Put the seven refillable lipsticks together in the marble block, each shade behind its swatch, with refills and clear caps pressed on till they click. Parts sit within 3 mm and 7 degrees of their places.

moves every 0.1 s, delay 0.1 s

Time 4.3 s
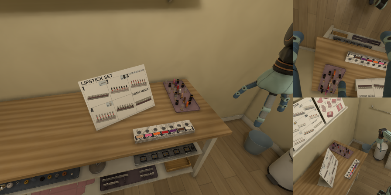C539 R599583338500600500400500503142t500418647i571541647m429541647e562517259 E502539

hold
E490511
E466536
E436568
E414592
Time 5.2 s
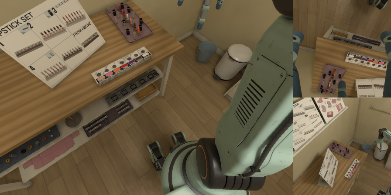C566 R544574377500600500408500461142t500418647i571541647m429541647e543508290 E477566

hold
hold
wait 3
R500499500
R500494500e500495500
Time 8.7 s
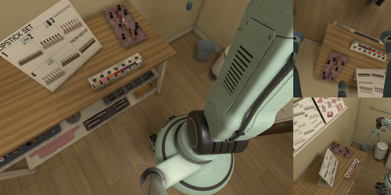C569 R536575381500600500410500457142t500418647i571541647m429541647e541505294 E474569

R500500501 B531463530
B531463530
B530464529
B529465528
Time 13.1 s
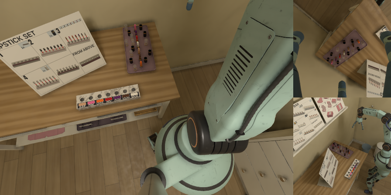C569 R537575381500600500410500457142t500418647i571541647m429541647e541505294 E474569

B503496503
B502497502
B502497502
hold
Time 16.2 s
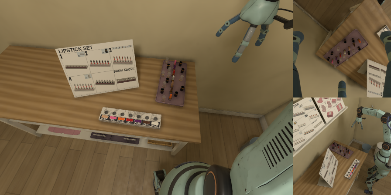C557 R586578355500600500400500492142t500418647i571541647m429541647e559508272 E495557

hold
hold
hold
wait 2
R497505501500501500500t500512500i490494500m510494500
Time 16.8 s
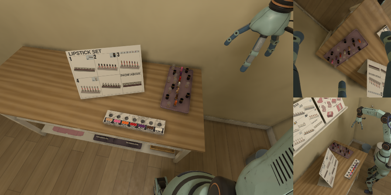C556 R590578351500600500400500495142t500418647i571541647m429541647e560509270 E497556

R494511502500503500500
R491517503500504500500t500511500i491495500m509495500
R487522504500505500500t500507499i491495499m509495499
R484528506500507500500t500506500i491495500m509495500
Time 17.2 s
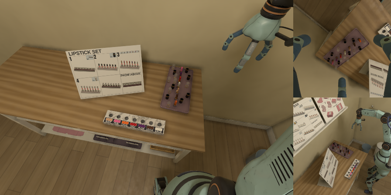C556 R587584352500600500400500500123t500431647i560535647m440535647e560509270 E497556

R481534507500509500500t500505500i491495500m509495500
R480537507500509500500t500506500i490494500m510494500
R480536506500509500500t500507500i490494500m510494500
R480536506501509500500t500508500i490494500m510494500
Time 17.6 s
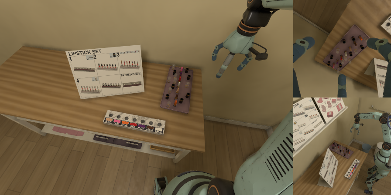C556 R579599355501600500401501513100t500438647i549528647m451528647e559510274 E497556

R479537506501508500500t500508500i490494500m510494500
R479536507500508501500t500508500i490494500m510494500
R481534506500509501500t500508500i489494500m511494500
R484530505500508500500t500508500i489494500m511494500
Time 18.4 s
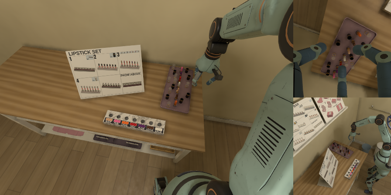C556 R564625360501600500406501534051t500461647i527515647m473515647e556516286 E497556

R499501500t500503499i494497498m506497498
Rt500511496i483490493m517490493
R500500500t500504499i495497498m505497498
Rt500503501i500500502m500500502
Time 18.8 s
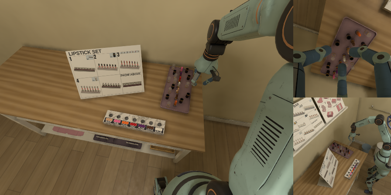C556 R564626360500600500406500534028t500472645i516509644m484509644e556516287 E497556

R499503500500502500500t500500502
R498506501500505500500t500502501
R497510502500507500500t500504500
R497513502500509500500t500504499i495497498m505497498
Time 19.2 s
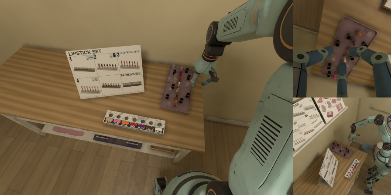C556 R563627360500600500408500539032t500474646i520511647m480511647e556517288 E497556

R495517502500512500500t500509497i487493494m513493494
R494519503500514500500t500501500i501500500m499500500
R494521503500515500500t500499501
R494522503500515500500i507504503m493504503
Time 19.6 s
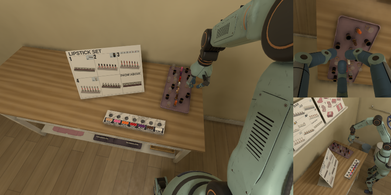C556 R561635361501600500417501556020t500480645i514508645m486508645e555519292 E497556

R494521503500515501500
R494521503500515501500
R494521503500515500500
R494521503501515500500
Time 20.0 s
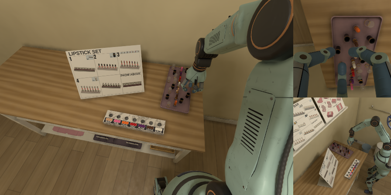C556 R558645363500600499432500573029t500477646i519511646m481511647e555524297 E497556

R494521503501515500500
R494521502500515500500
R495518502500513500500
R496515502500510500500
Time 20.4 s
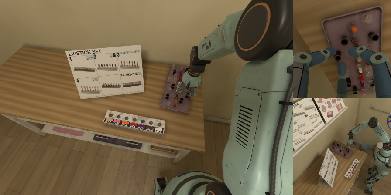C556 R556654364500600499450500587029t500477646i519511647m481511647e554528303 E497556

R497510502500507500500
R498507501500505500500
R499504501501503500500
hold
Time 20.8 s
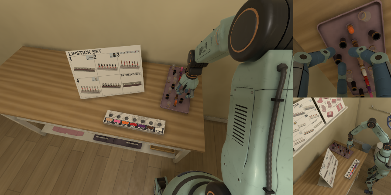C556 R555658364500600499459501591029t500477646i519511647m481511647e553531306 E497556

hold
hold
R500503500
R501507501
R501512502
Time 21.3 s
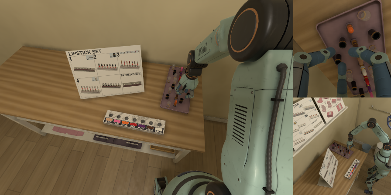C556 R555659365500600500459500591029t500477646i519511647m481511647e553531306 E497556

R501516503
R501520504
R502522503
R501523502
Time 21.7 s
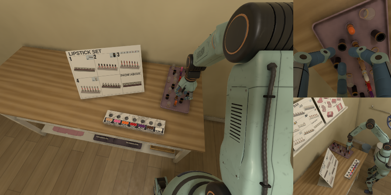C556 R555665366500600500459500591029t500477646i519511647m481511647e553536310 E497556

R500521501
R500517500500500500500
R500513500
R500509499
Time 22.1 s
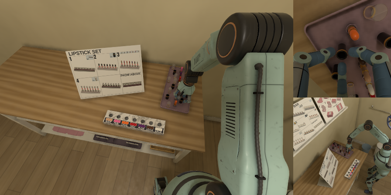C556 R555674366500600500459500591029t500477646i519511647m481511647e554542315 E497556

R500505500
R500503500
hold
hold
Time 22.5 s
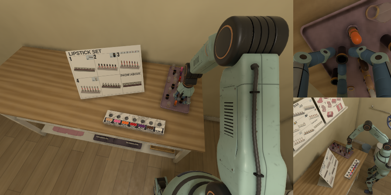C556 R555677366500600500459500591029t500477646i519511647m481511647e554543316 E497556

hold
Rt500504500i496498500m504498500
hold
Rt500505500i496498500m504498500
Rt500504500i496497500m504497500
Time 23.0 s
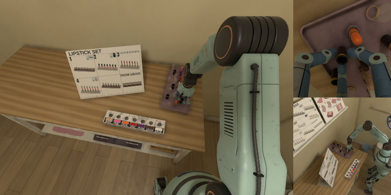C556 R555677366500600500459500591022t500480646i516510647m484510647e554544316 E497556

Rt500502500i496497500m504497500
Rt500499500i500499500m504497500
Rt500503499i496497498m503498498
Rt500509496i490494494m509496495
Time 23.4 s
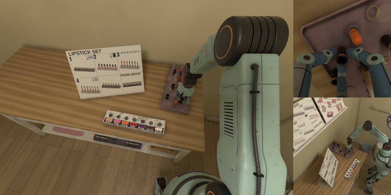C556 R555677366500600500459500591019t500481647i516509647m486507647e554543316 E497556

Rt500512495i487493493m511495493
hold
Rt500509496i488492494
R500496500m509494495
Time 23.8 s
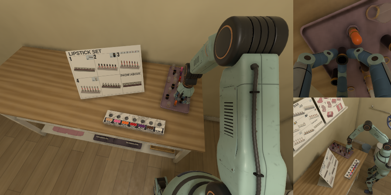C556 R555677366500600500459500591016t500483646i514509647m488507646e554543316 E497556

R500491500t500509496
R499484500
R500478500
R500472499
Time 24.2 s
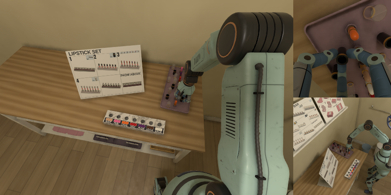C556 R555672366500600500459500591016t500483646i514509647m487507646e554541314 E497556

R499465499
R493466497500499500500
R486472494499497500500i489491493m509495495
R477481490499495500500
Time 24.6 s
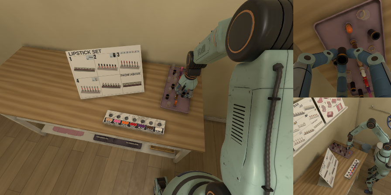C556 R553658365500600500458500591016t500483646i514509647m487507646e553532307 E497556

R469488486500493500500
R463493482500492500500
R463495481500492500500
R463495482500492500500
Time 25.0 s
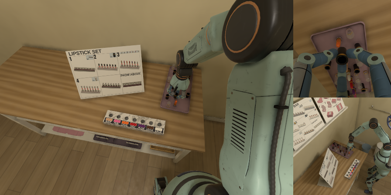C556 R539653359500600500449500586016t500483646i514509646m487507646e547527301 E497556

R463495483499492501500i489491494
R464495483499492501500
R464495483500492500500t500511495i487490493m511495495
R463494482500492500500t500510496i489490494m509496496
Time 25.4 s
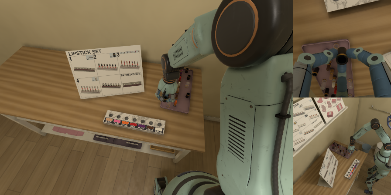C556 R523651351500600500439500579016t500483646i514509647m488507646e540524296 E497556

R463494482499492501500i489490493
R466496484499493501500
R471496486500494500500i488491493m508495496
R477496489500495500500
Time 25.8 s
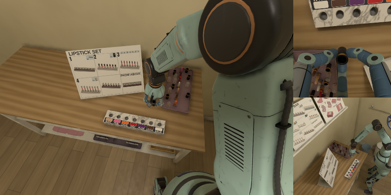C556 R508649344500600500430500572016t500483647i515508647m488507646e533522292 E497556

R484497492
R490499496499498501500
hold
hold
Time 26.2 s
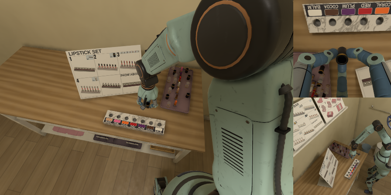C556 R502648341500600500427501568016t500483647i515508647m488507646e530521290 E497556

hold
R496501498
R491503496
R485505495
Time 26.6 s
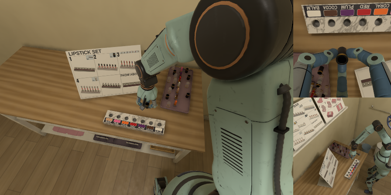C556 R500648340500600499427500568016t500483647i515508647m488507646e530521290 E497556

R480507493
R475509491
R471510490
R473510490
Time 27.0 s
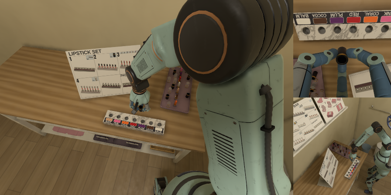C556 R491652337500600499427501568016t500483647i515508647m488507646e525523290 E497556

R478509491
R484506493
R489504495
R494502498
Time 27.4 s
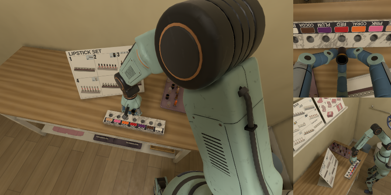C556 R482655333500600499427501568016t500483647i515508647m488507646e519526291 E497556

hold
hold
hold
R494501501
R488502502
